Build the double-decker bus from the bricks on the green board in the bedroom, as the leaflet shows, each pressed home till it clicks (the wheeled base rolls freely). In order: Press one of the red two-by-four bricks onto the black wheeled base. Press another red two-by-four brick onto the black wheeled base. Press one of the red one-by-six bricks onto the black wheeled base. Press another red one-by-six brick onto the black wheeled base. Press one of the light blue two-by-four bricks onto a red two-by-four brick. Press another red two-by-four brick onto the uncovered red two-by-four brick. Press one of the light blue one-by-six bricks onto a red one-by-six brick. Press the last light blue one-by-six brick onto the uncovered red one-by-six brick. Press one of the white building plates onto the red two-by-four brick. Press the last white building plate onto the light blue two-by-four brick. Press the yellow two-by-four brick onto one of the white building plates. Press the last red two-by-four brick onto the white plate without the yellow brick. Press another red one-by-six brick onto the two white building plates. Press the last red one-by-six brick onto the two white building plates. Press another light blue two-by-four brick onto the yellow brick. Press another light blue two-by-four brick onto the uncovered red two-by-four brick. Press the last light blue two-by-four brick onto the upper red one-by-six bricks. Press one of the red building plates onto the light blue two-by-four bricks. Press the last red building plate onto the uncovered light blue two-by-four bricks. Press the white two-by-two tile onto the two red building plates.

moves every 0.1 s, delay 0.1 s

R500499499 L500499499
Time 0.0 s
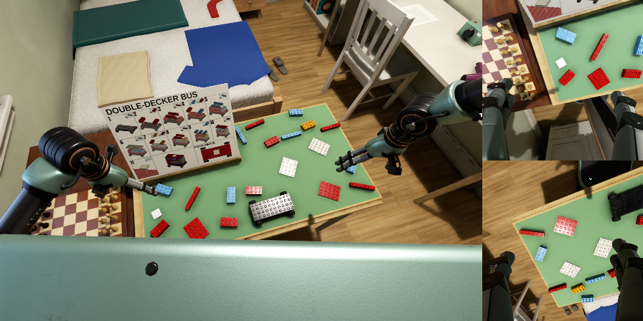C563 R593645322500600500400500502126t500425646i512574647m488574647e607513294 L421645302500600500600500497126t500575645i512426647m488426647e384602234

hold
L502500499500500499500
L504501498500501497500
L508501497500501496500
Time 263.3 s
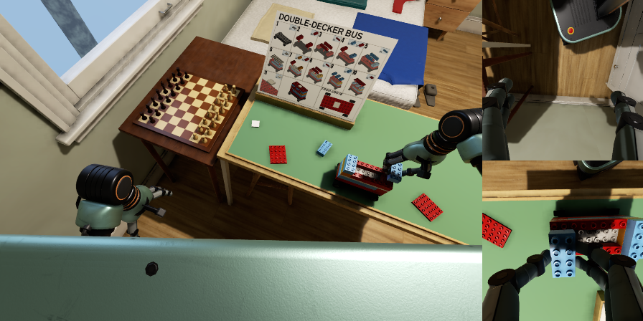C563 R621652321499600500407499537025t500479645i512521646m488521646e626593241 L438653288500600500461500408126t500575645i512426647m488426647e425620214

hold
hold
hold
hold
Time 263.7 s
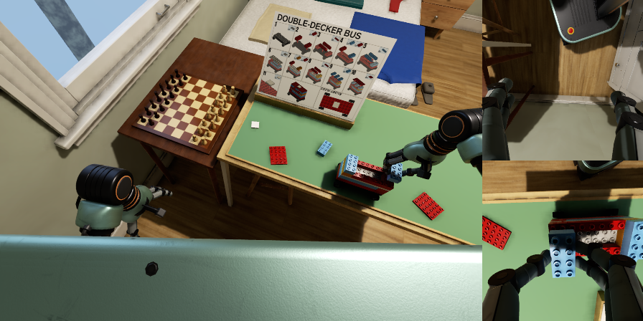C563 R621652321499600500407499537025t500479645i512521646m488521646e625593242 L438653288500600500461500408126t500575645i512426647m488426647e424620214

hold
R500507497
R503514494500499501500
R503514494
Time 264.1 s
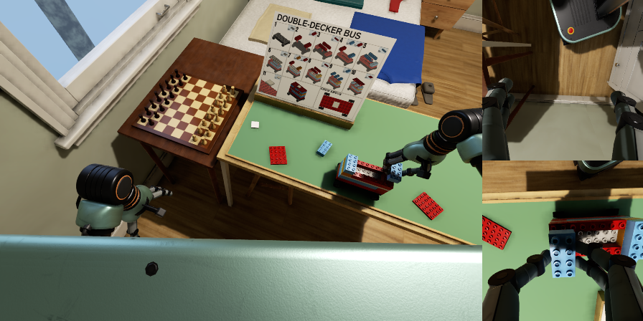C563 R621653321499600500407499537025t500479645i512521646m488521646e625593241 L438653288500600500461500408126t500575645i512426647m488426647e424620215

R501507497
hold
hold
hold
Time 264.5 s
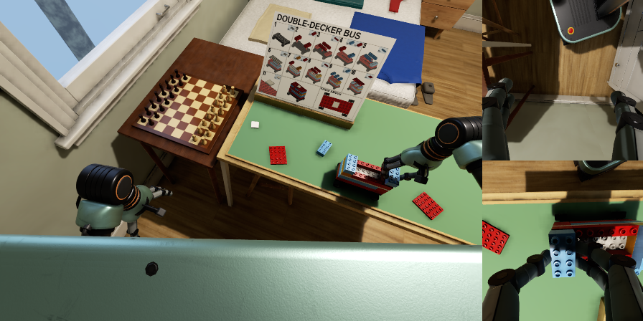C563 R622657320498600500407498536025t500479645i512521646m488521646e624594241 L437653289500600500461500408126t500575645i512426647m488426647e424620215

R499500500
R499501500
R499502499t500528487i500476490m500475490
R499501499
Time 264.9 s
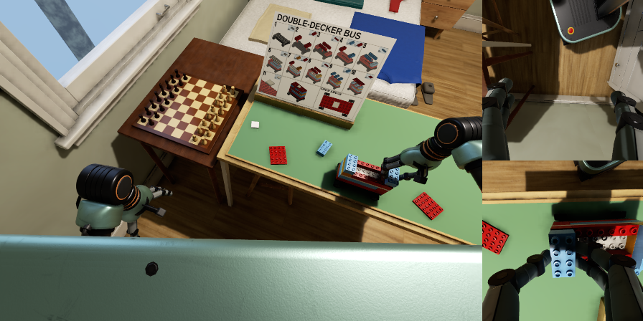C563 R622657320498600500407498536025t500479645i512521646m488521646e623595241 L437653289500600500461500408126t500575645i512426647m488426647e424620215

R499502499
R499503499
R499505499
R499507499
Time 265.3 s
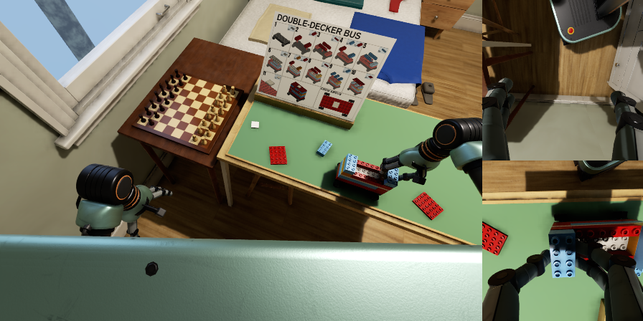C563 R622658320498600500407498536025t500479645i512521646m488521646e623596241 L438653289500600500461500408126t500575645i512426647m488426647e424620215

R500511499
R501514499
R501515498
R501514498t500529486i500478492m500476491
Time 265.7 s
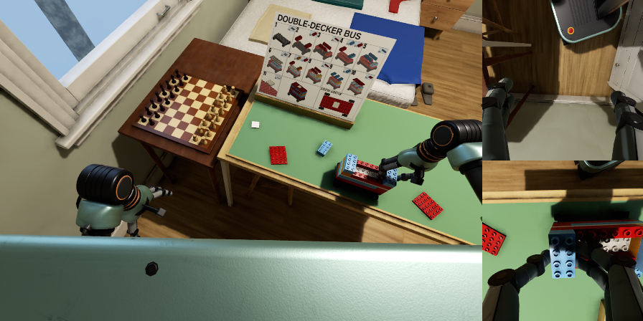C562 R622660321498600501407498536025t500479645i512521646m488521646e623597242 L438653289500600500461500408126t500575645i512426647m488426647e425620215

hold
hold
R502509498
R502505498
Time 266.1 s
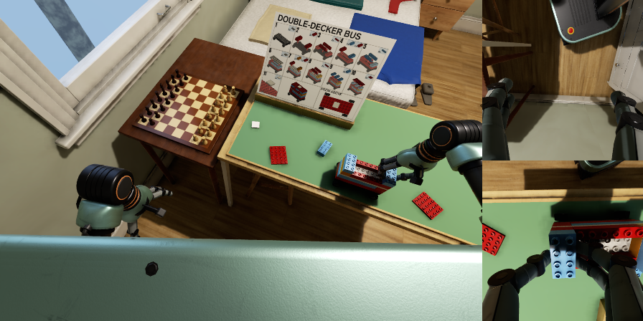C562 R622660321498600501407498535025t500480644i512522645m488521646e623597242 L438653289500600500461500408126t500575645i512426647m488426647e425620216

R502504498
hold
hold
hold
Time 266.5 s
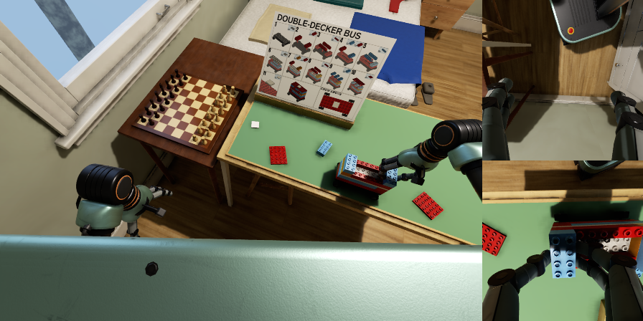C563 R622659320498600500407498536025t500479644i512522646m488521646e623596241 L438653289500600500461500408126t500575645i512426647m488426647e424620215

R500502499t500515494i500488496m500487496
R500500499t500500499i500499500m500499500
Rt500499500i500501500m500501500
R500498499t500498500i500503500m500503500
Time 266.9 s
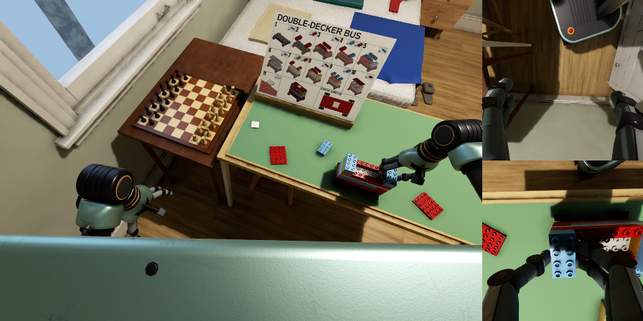C563 R622659320498600500407498536026t500478644i512522646m488522646e623596241 L438653289500600500461500408126t500575645i512426647m488426647e424620215

R500490499t500498500i500504500m500504500
R499481500500499500500t500494500i500506500m500507500
R497475509500494500500t500493501i500506500
R494475520500488500500i500504501m500504500
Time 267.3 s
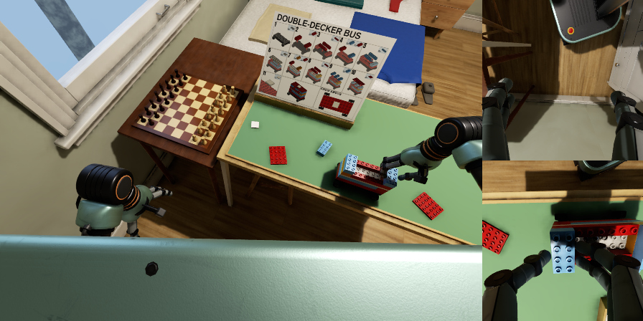C563 R622655320498600500406498535036t500474644i512527646m488527647e624594242 L437653289500600500461500408126t500575645i512426647m488426647e424620215

R490486531501481499500
R486497536501477499500
R481505537500475499500
R478507535500475499500
